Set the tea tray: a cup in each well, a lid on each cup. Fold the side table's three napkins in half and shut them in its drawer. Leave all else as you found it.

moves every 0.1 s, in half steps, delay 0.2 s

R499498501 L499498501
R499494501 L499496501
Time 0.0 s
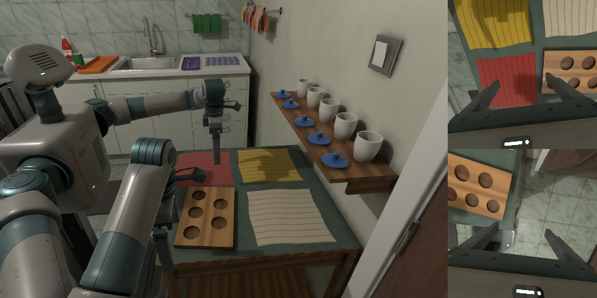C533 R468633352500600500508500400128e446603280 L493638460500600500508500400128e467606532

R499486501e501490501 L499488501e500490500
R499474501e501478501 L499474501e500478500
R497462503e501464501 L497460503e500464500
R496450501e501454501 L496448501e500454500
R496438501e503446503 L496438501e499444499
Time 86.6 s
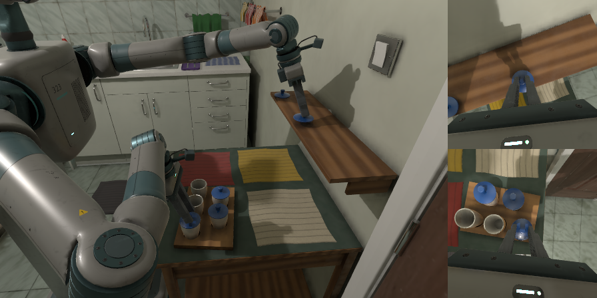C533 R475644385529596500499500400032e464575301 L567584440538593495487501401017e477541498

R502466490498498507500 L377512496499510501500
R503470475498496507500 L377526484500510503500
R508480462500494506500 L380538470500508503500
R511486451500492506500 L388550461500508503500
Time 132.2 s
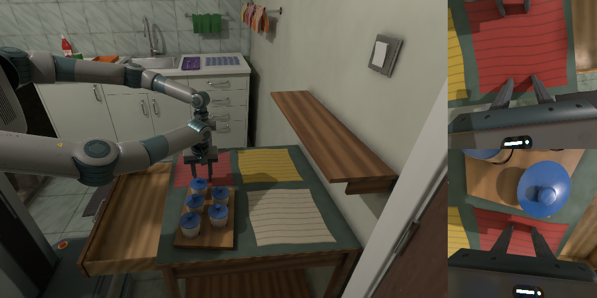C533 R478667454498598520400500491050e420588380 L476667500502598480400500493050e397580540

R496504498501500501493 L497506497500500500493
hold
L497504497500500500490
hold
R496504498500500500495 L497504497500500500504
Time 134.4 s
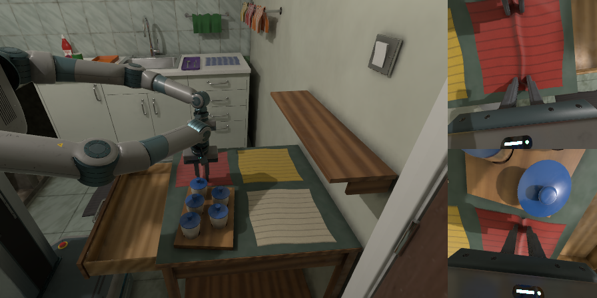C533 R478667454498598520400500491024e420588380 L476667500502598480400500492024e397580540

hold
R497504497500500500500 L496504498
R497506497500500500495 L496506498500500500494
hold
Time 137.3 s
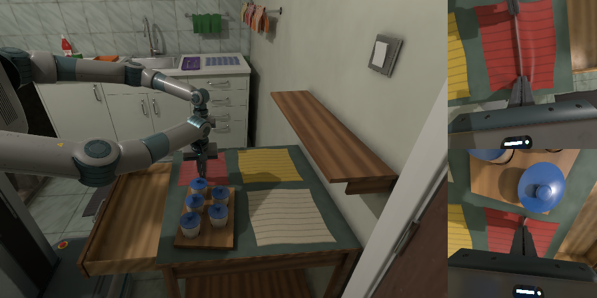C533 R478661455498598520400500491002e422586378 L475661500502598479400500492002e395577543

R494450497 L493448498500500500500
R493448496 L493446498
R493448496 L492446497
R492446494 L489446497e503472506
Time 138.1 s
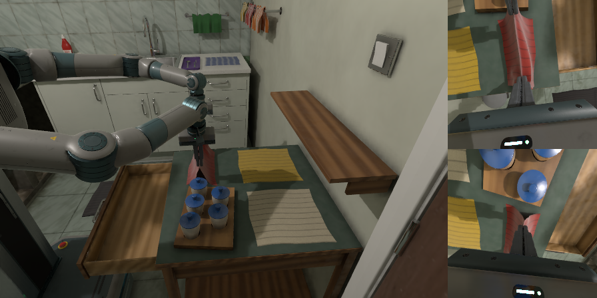C533 R476645454498598520400500492002e424578373 L473644499502598479400500492002e393569548

R453460495 L452462496
R444470493 L444472496
R438478493501500501500 L439478494
R437484491 L436484494
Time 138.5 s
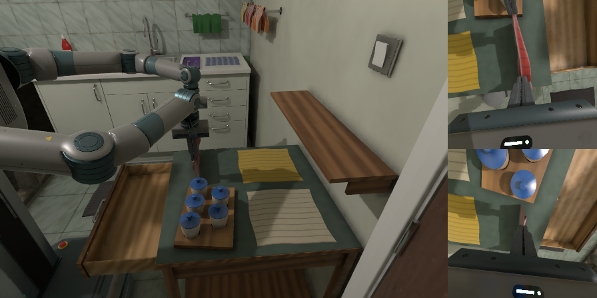C533 R469638454499598520400500491002e425577367 L466638499502598480400501492002e389566553

R438488493 L436486494e468494530
R446490493 L446490496e475492523
R456492495 L459492498
L476496498
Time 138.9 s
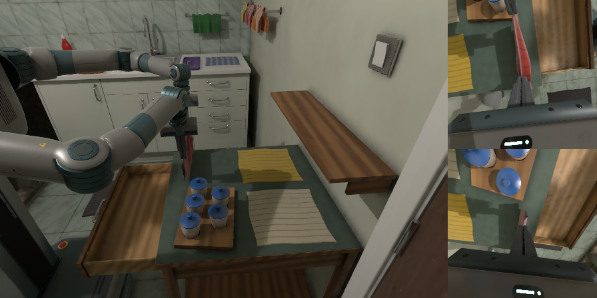C533 R459636453498598521400500492002e425578361 L456636498502598479400501492002e383565559

hold
R496498496
hold
hold
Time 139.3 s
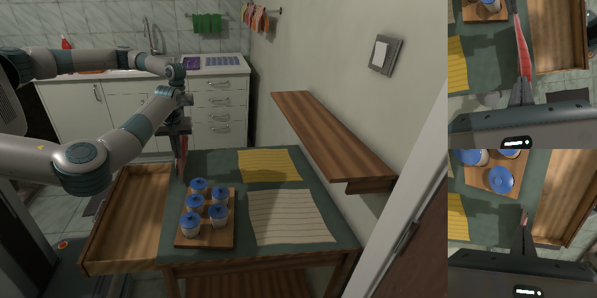C533 R456635453498598521400499492002e425578360 L453635498502598479400500492002e382564560

hold
hold
hold
hold
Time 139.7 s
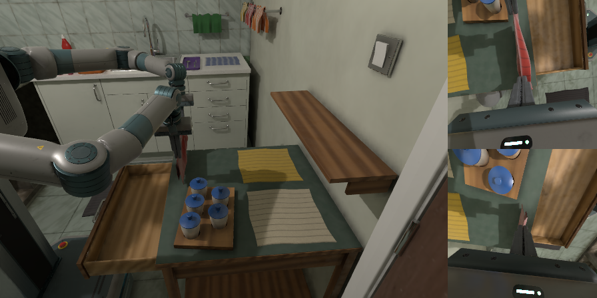C533 R456635453498598521400499492002e425578360 L453635498502598479400500492002e382564560

hold
hold
hold
hold
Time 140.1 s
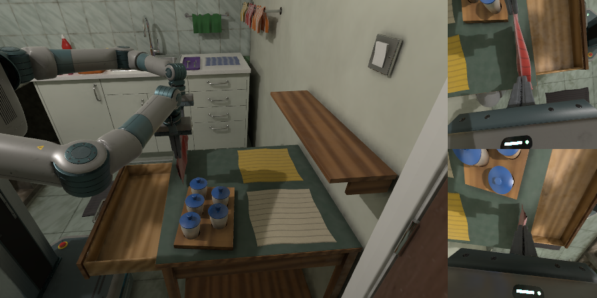C533 R456635453498598521400499492002e425578360 L453635498502598479400500492002e382564560

hold
hold
hold
hold
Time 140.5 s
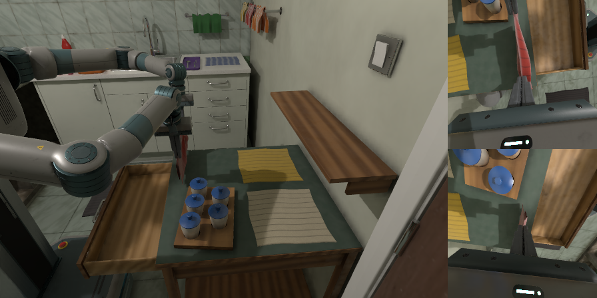C533 R456635453498598521400499492002e425578360 L453635498502598479400500492002e382564560

hold
hold
hold
R489498491 L489498494
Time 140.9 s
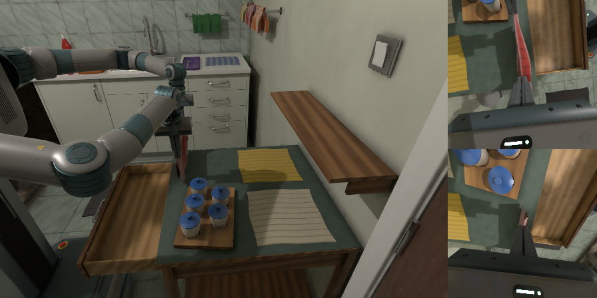C533 R456635453498598521400499492002e425578360 L453635498502598479400500492002e382564560

R479498484 L478496485
R465498472 L462496475
R454498464 L450496465
R443498458e493520452 L440498458
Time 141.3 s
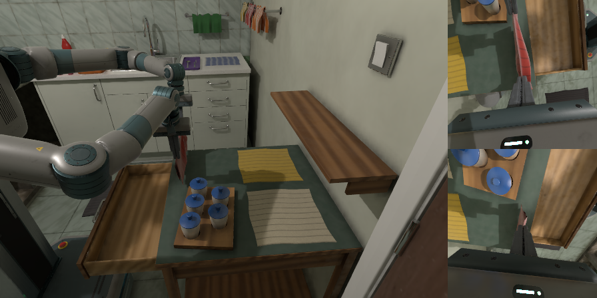C533 R454635451498598521400500492002e425579357 L450635496502598479400500492002e381564561

R435500452 L435500452
R433504450 L432506449
R433510450 L432514449
R443524458 L440528455e499514499
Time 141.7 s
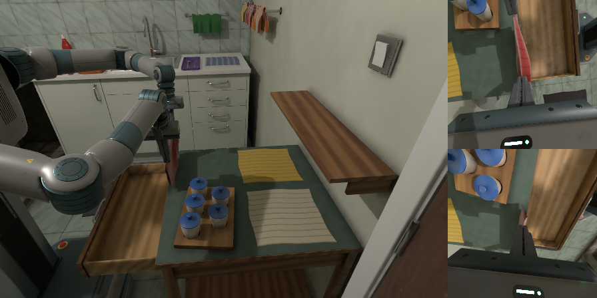C533 R444635444499598521400500492002e423582348 L441636489502598480400501492002e379565563

R453540465 L451540464e500516497
R469552477 L469552477
R483560485 L483558485
R493564493 L495562491
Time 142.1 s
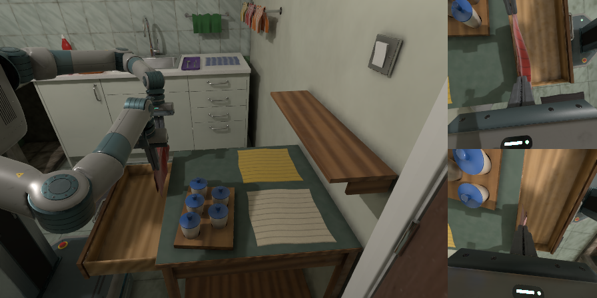C533 R436641438498598521400500492002e421586341 L432642483502598480400500492002e378568563

R499564496 L499562496
R500564497 L499562496
R500562494 L497562497
R499560496 L497560497
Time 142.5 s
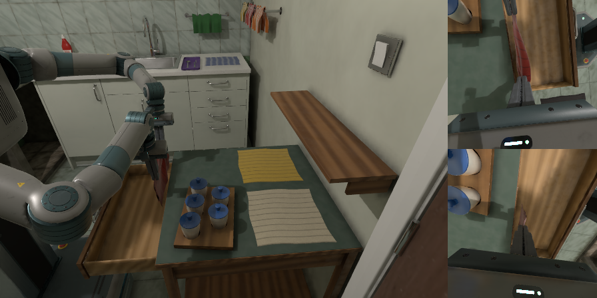C533 R435652437497598521400499491002e419592340 L432652482501598479400500493002e378573561

R496556496500500497500 L494556497500500497500
R487548495502500496500 L489546497502500496500
R478540494500500494500 L480540497500500494500
R472532494500500492500 L472530497502500493500
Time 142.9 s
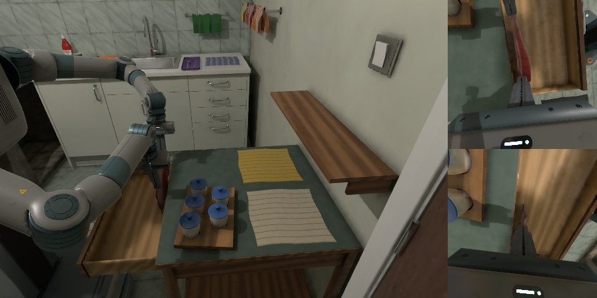C533 R435662437498598521400500491002e416597340 L431662482502598479400501493002e378578560

R468526495500500492500 L468524498500500492500
R466522496500500492500 L465520498500500492500
R466522496500500492500 L468520498500500492500
R468524495500500492500 L468522498500500492500
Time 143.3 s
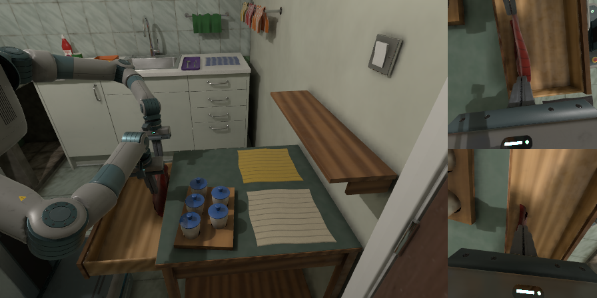C533 R430667436503598521400505491002e414601338 L426667481507598480400505492002e374581562

R469522496500500492500 L469522496502500490500
R470522495502500490500 L469522496502500490500
R470524495502500490500 L470522495502500490500
R470526495502500490500 L470522495502500490500
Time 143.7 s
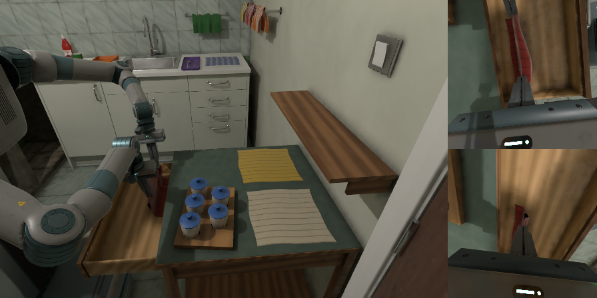C533 R425671436508597521401510492002e412604337 L421671481512597480401510492002e370584564

R470524495500500489500 L469522496502500490500e483514505
R469524496500500489500 L469522496502500487500e481514507
R470522495500500489500 L469522496502500487500
R472522497500500489500 L469524496500500489500
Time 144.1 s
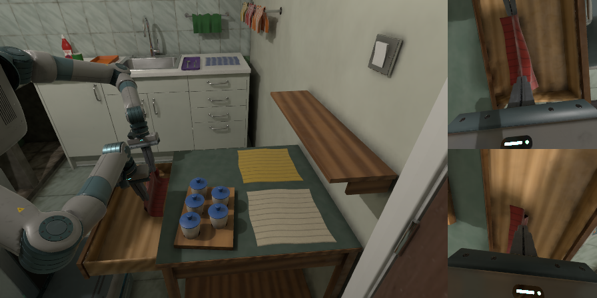C533 R420676435514597522402516492002e409609336 L417675481517597481402516492002e367586565

R472524497500500489500 L472522497500500489500
R470524498500500489500 L472524497500500489500
R469524496500500489500 L472522497502500487500
R469524496500500489500 L470524498502500487500
